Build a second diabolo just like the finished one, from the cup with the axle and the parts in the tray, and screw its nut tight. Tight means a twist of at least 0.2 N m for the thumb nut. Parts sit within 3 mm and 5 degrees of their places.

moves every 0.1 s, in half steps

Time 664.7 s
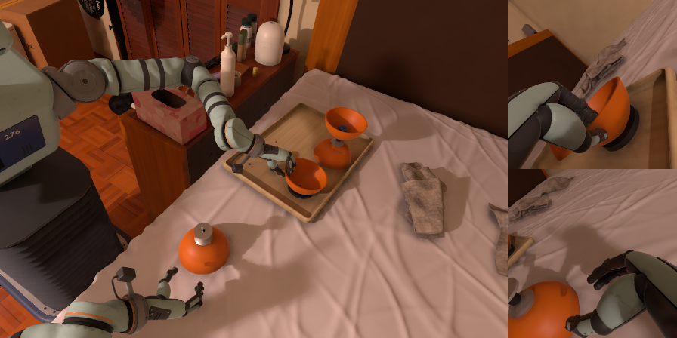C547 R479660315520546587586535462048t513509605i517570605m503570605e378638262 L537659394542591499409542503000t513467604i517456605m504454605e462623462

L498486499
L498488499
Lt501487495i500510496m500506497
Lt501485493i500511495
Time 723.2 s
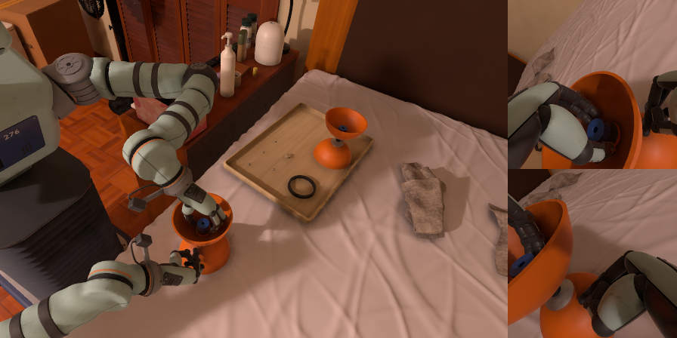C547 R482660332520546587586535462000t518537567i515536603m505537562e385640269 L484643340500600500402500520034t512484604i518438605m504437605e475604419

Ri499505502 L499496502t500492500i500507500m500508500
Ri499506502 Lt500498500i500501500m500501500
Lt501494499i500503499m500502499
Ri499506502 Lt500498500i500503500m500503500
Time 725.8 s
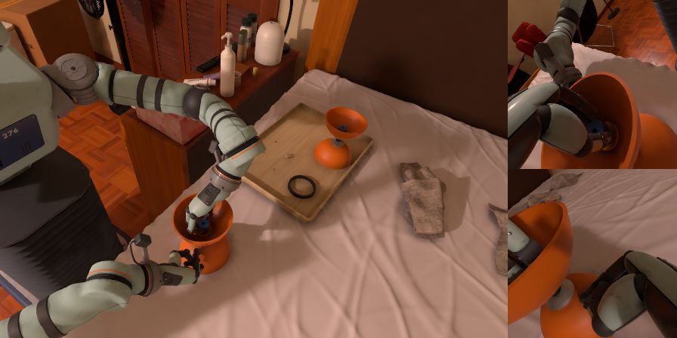C547 R482660331520546587586535462000t518537567i515539604m505537562e385639269 L485643341499600499571501571013t515474604i518449604m504447605e474620418

L498498499501526498500t497494498i500502499
Lt499494498
Ri497515503 Lt499495499m500501500
Li500500501
Lt499496499
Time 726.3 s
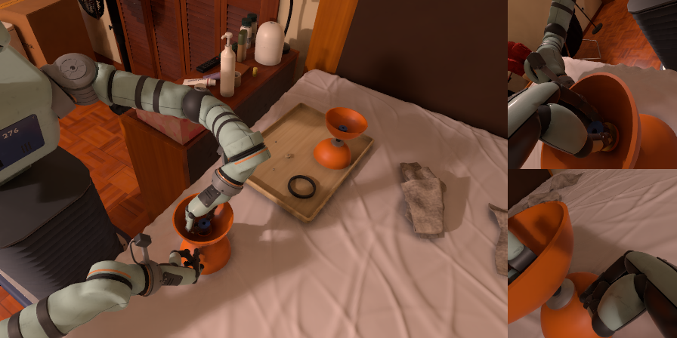C547 R482660331520546587586535462000t518537567i515539604m505537562e385639269 L485643341499600499578501562013t515475604i518450605m504448605e474620416

Lt500498500i500501500
Ri497515503 Lt500500499i500500499m500499500
Lt500501500i500499499m500498500
Lt499501500i500497500m500497500
Lt499502500i500496500m500497500
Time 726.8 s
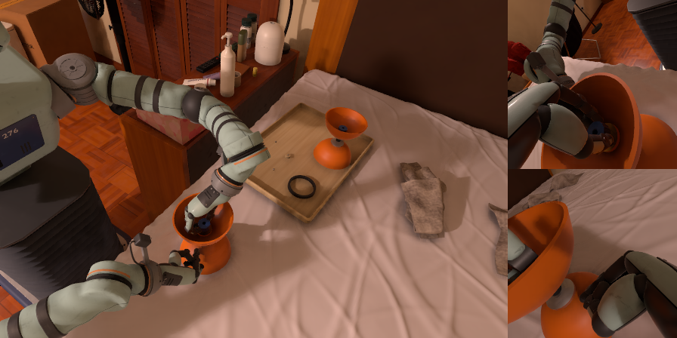C547 R482660331520546587586535462000t518537567i514540604m505537562e385639269 L485643341500600500578501562016t515477604i518449604m504447605e474619415

Ri497515503 L499498502t499505500i500493501m500493500
Lt498509500i500491501m500492500
Li500492501
Ri497515503 Lt498506500m500496500
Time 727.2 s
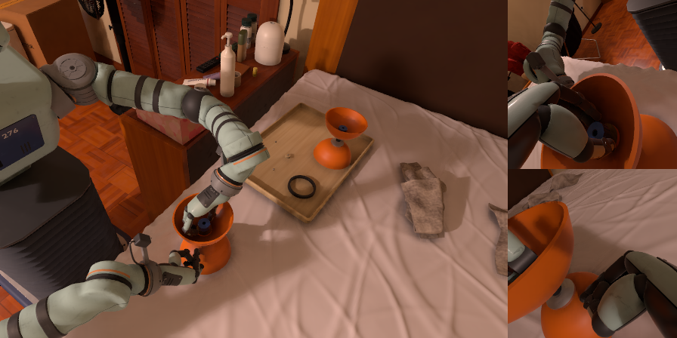C547 R482660331520546587586535462000t518537567i514540605m505537562e385639269 L485643341500600500578500562028t514482604i518442605m504440605e474619415

Lt499502500i500497500
Lt499499500
L500498500500496500500
L500498500500480500500
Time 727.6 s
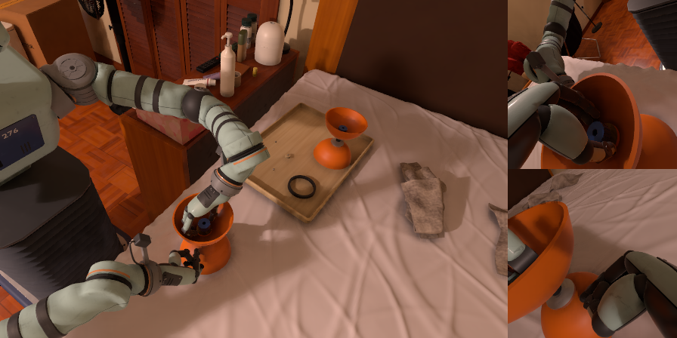C547 R482660331520546587586535462000t518537567i514540605m505537562e385639269 L485643341500600500578500562035t513485605i518438605m503437605e474619416

L499498502500458500500
Ri497515503 L499498502500432500500
L500498500500412500500e498512558
L500498500500404500500
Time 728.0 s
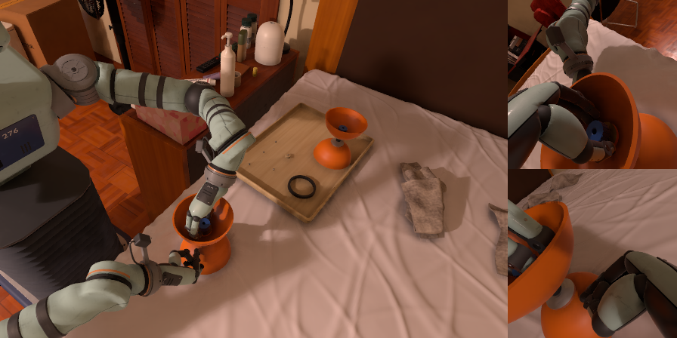C547 R482660331520546587586534462000t518537567i514540605m505537562e385639269 L485643341500600501539499592034t513484605i518438605m504437605e474621426

L500498500500402500500
L498498499498402499500
L498498499498402499500
L498498499498402499500e503476487
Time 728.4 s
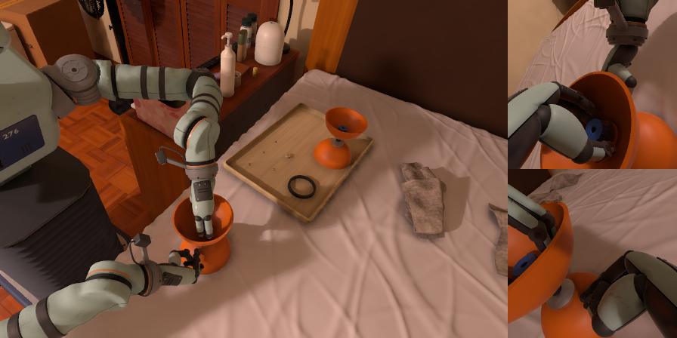C547 R482660331520546587586534462000t518537567i514540605m505537562e385639269 L484643341500600501474499596034t513484605i518438605m504437605e474615434

L500498500498402499500
L501496498500402500500
L501496498500406500500
L500498500500424500500
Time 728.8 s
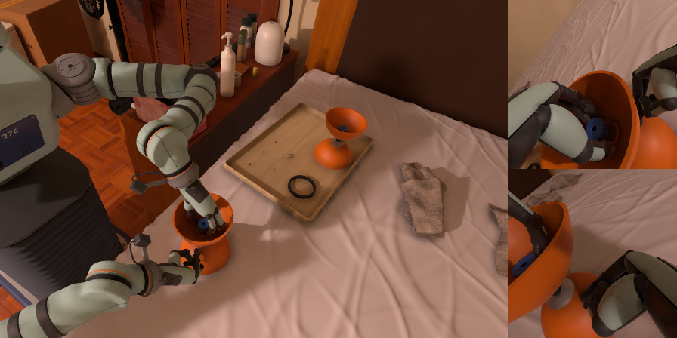C547 R482660331520546587586535462000t518537567i514540605m505537562e385639269 L484643340500600500411500545034t513484605i518438605m504437605e475608425

L500498500501444498500
L500498500501470498500
hold
hold
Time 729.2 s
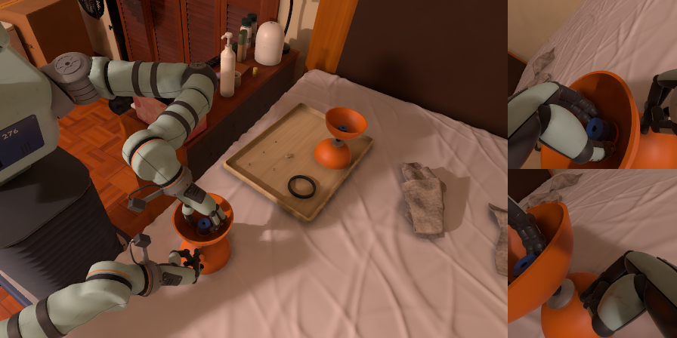C547 R482660331520546587586535462000t518537567i514540605m505537562e385639269 L484643340500600500402500520034t513484605i518438605m504437605e475604419

hold
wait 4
L506500502t500497500
L510500503t500493499i500503500m500502500
L509498502t500495500i500504500m500505500
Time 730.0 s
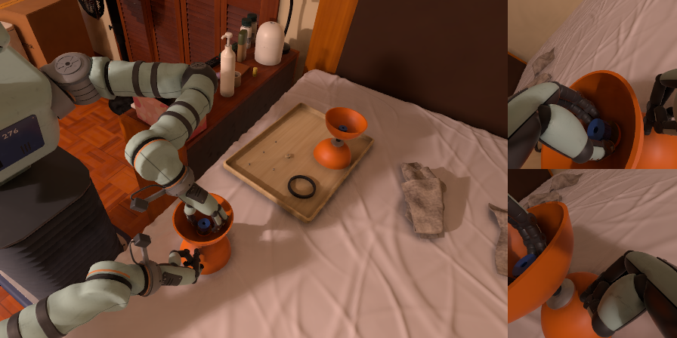C547 R482660331520546587586535462000t518537567i514540605m505537562e385639269 L485644340500600500402500521032t513482604i518438605m504438605e475604419

L502498501t500501500
Lt499500500i500504500m500505500
Ri498514503 Lt500500499i500504500m500505500
Lt500499500
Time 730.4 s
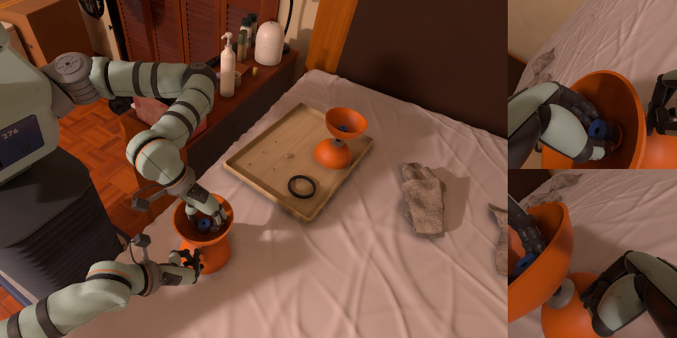C547 R482660331520546587586535462000t518537567i514541605m505537562e385639269 L486644340500600500402500521027t513483605i518443605m504444605e475604419

L500498500t500496500i500499500m500499500
Lt500492499i500501500m500499500
Lt501488498i500504499m500501499
Lm500502499
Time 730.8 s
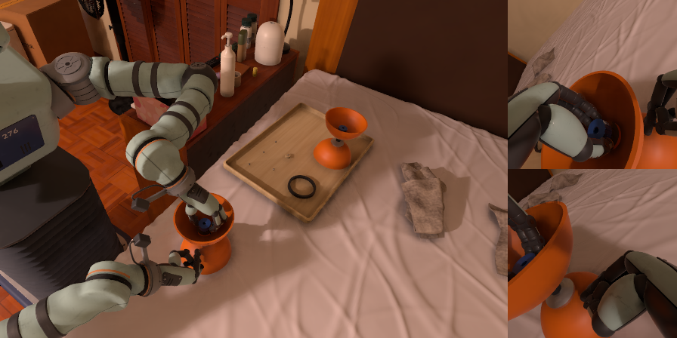C547 R482660331520546587586534462000t518537567i514542605m505537562e385639269 L486644340500600500402500521020t513478604i518446605m504445605e475604419

Ri497514503 Lt501489498i500505499m500504499
Lt500492498
Lt500491498
hold
Lt500490498i499505499m500502500
Lm500503500
hold
L502498501500502500500
L502498501500518500500t500491498i500504499m500502499
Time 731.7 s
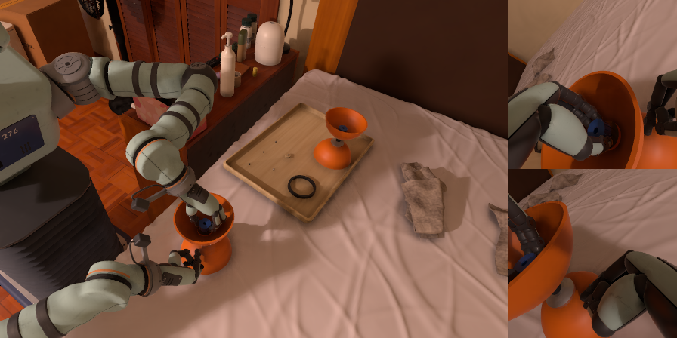C547 R482660331520546587586534462000t518537567i514542605m505537562e385639269 L486644340500600500402500521018t513477604i517447605m503447605e475604419

L500498500500536500500t500493498i500502499m500501499
L499500502500558500500t500494499
Ri498513502 L500498503500576500500i500501500
L500498503499584502500t499493499i500503500
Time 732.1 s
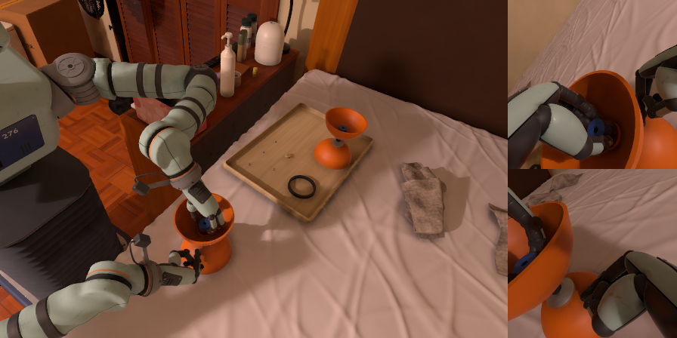C547 R482660331520546587586534462000t518537567i514542605m505537562e385639269 L486644340500600501419500559018t514477604i517446605m503447605e475610428

Ri498512502 L497500503499584502500t499491498i500505499
Ri498510502 L499500502500584500500t498492498
L500498503500586500500t498495498i500504498
Ri498510502 L500500503499584502500t498496499i500503499
